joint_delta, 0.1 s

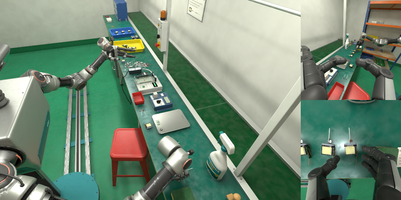R joints 54 26 -35 75 -141 95 -72, 704 -237 811, 29 0 -96, 8 -100 2, 56, tips 0 -38 145, 23 36 146, 0 36 146, -23 36 146. L joints 30 44 15 83 -63 89 -145, 553 409 1109, 39 -92 -7, -92 -40 2, 19, tips 0 19 129, 23 -101 131, 0 -18 130, -23 -101 131. Torso joints 606. Base. Camera 461 -589 1639, 20 72 -67, 96 -27 0

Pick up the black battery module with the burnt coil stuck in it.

R556477449380544512479501t500500500i500500500m500500500r500500500 L502501500500500500502501t500500499i500498498m500500500r500498498 T498 B500500500
